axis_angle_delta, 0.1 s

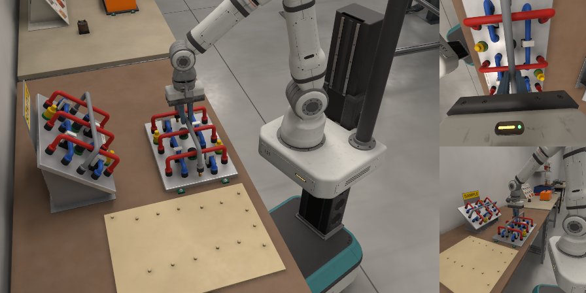R 398 -188 123, 0 1 -100, 94 -35 0, 13. Base. Camera 1025 784 978, -47 -60 -64, -79 62 0

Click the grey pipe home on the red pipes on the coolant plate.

position: 0.0 0.0 -0.2; gripper: 0.0
base: 0.0 0.0 0.0
